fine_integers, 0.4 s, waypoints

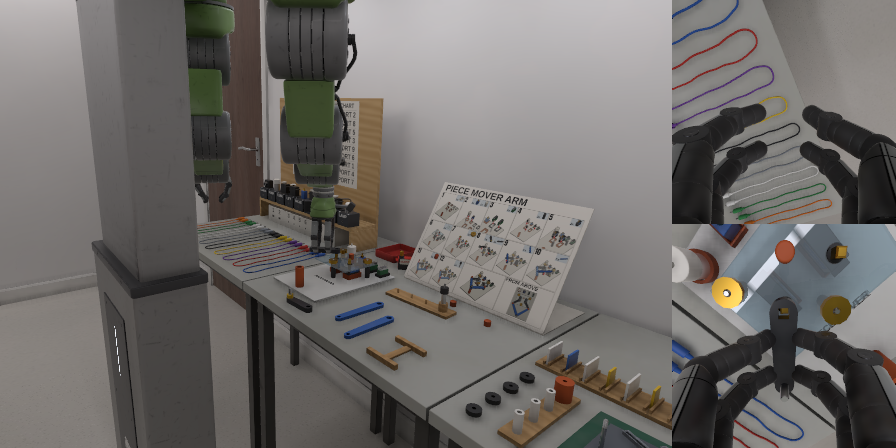R 428 240 81, 0 0 -100, -69 -72 0, 12, tips 18 -13 146, 18 14 146, -18 14 146, -18 -14 146. L 236 550 194, 0 0 -100, -91 42 0, 30, tips 18 23 147, 18 -23 147, -18 -23 146, -18 23 147. Base. Camera -314 -778 480, 59 76 -25, 79 -61 2
42841,23995,8132,-29127,11772,3,1160,1808,-1337,14591,1842,1423,14615,-1842,1366,14622,-1842,-1395,14587,23596,55022,19439,16858,-26502,-22,2973,1833,2264,14651,1842,-2309,14660,-1842,-2279,14633,-1842,2301,14682,0,0,0

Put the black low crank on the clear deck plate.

42818,23980,6741,-29123,11763,0,0,1808,778,13490,1842,-1693,12877,-1842,-1732,12920,-1842,1636,12900,23603,55026,19437,16854,-26495,-26,2952,1833,2257,14649,1842,-2318,14655,-1842,-2288,14628,-1842,2310,14677,10,9,-1
